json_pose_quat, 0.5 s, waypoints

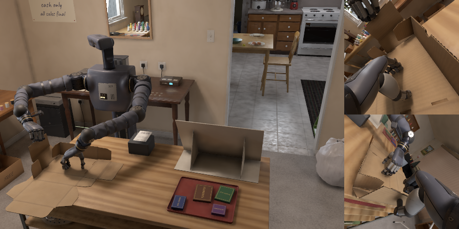R 621 -182 112, 35 21 -91, 32 89 33, 7, tips 16 21 107, 21 42 64, 6 44 74, -10 41 65, -21 39 60. L 642 14 17, 2 0 -100, -4 100 0, 62, tips 15 -8 124, 21 -85 125, 4 -86 125, -12 -86 122, -28 -88 109. Base. Camera 1844 808 945, -88 -20 -43, -21 98 -3
{"right": {"position": [0.621, -0.182, 0.112], "rotation": [0.156, 0.191, 0.959, 0.142], "gripper": 0.007, "thumb": [0.016, 0.021, 0.107], "index": [0.021, 0.042, 0.064], "middle": [0.006, 0.044, 0.074], "ring": [-0.010, 0.041, 0.065], "little": [-0.021, 0.039, 0.060]}, "left": {"position": [0.642, 0.014, 0.017], "rotation": [0.009, -0.018, 1.000, -0.002], "gripper": 0.062, "thumb": [0.015, -0.008, 0.124], "index": [0.021, -0.085, 0.125], "middle": [0.004, -0.086, 0.125], "ring": [-0.012, -0.086, 0.122], "little": [-0.028, -0.088, 0.109]}, "base": [0.000, 0.000, 0.000]}

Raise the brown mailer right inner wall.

{"right": {"position": [0.624, -0.115, 0.119], "rotation": [0.155, 0.190, 0.961, 0.128], "gripper": 0.006, "thumb": [0.016, 0.021, 0.106], "little": [-0.021, 0.039, 0.059]}, "left": {"position": [0.641, 0.016, -0.008], "rotation": [0.001, -0.017, 1.000, -0.001], "gripper": 0.047, "thumb": [0.018, -0.016, 0.124], "index": [0.022, -0.087, 0.125], "middle": [0.003, -0.088, 0.126], "little": [-0.027, -0.089, 0.110]}}
